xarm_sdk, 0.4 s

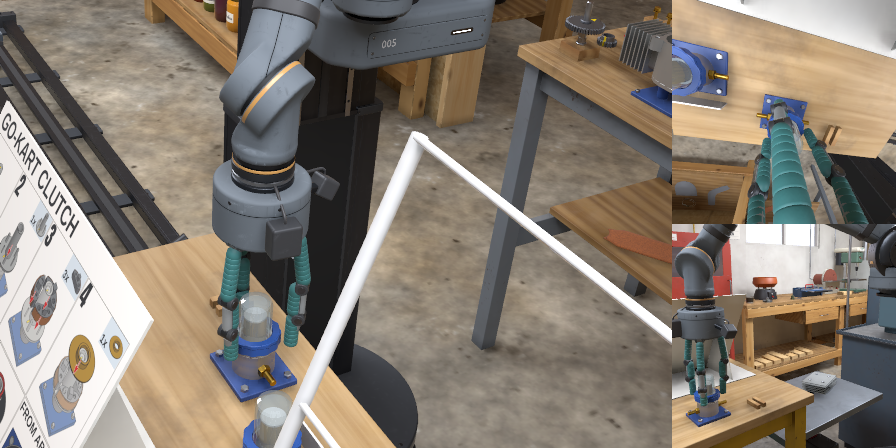R 469 -390 61, 0 -1 -100, -59 -81 0, 66. Camera 1233 -810 772, -70 47 -54, 51 85 8
arm.set_servo_cartesian([469.4, -390.5, 61.2, 179.7, -0.1, -35.8])
arm.set_gripper_position(437)

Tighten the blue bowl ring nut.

arm.set_servo_cartesian([469.6, -390.8, 61.3, 179.8, 0.1, 14.9])
